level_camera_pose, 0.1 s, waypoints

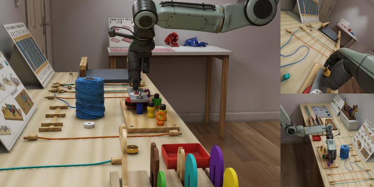R -16 233 1242, -1 100 0, -5 0 100, 36, tips 20 29 148, 31 83 150, 8 83 150, -13 48 80. Camera 318, 0 21 98, 100 -1 0
R496558561499600500495500600036t500500500i500500500m500500500r500500500

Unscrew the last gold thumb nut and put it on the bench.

R496558560500600500542500591036i500501500r500501499
